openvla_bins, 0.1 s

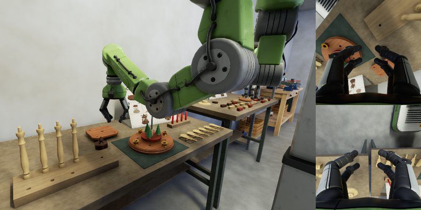R 610 -63 1032, -5 97 22, -74 11 -66, 46, tips 18 -31 147, 18 31 146, -18 31 146, -18 -31 146. L -182 56 679, -5 95 30, -100 -2 -9, 30, tips 18 23 146, 18 -23 146, -18 -23 146, -18 23 146. Base. Camera 1160, 5 -97 -22

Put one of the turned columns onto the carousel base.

128 128 128 128 128 128 95 128 128 128 128 128 128 128 128 128 128 128 128 113 123 118 125 132 129 60 128 128 128 128 128 128 128 128 128 128 128 128 128 128 128
